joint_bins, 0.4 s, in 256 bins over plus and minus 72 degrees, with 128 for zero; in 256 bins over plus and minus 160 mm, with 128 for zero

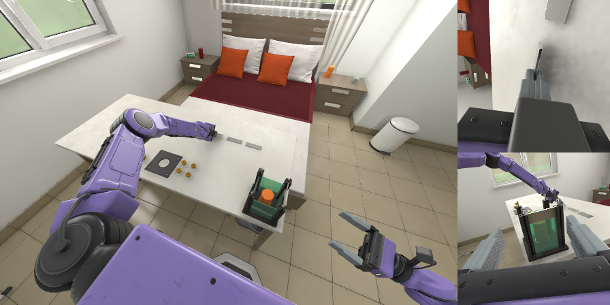R joints 124 111 24 121 151 65 -136, 356 -227 189, 28 96 4, 96 -28 0, 94. L joints 96 36 33 63 -125 -11 -5, 720 383 30, 71 2 -71, -71 -2 -71, 3. Torso joints 758. Base. Camera 120 30 689, 58 25 -77, 40 -92 0

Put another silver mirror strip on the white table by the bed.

128 128 128 128 128 128 128 255 127 128 130 128 127 128 129 11 128 128 128 128
